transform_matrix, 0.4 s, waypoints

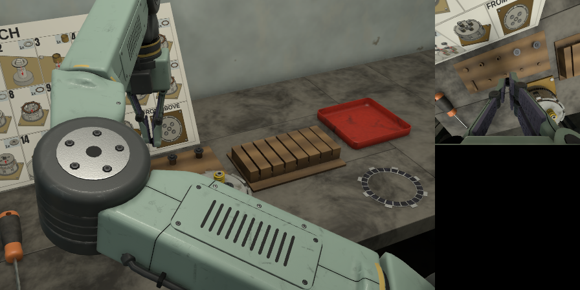R 791 62 117, -1 1 -100, -48 -88 0, 7. Base. Camera 167 286 538, 71 -41 -57, -51 -86 -3
matrix: 0.877 -0.481 -0.007 0.791 -0.481 -0.877 0.005 0.062 -0.009 -0.001 -1.000 0.117; gripper: 0.007
base: 0.000 0.000 0.000

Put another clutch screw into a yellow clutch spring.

matrix: 0.999 -0.050 -0.013 0.767 -0.050 -0.999 0.006 0.058 -0.013 -0.005 -1.000 0.137; gripper: 0.006
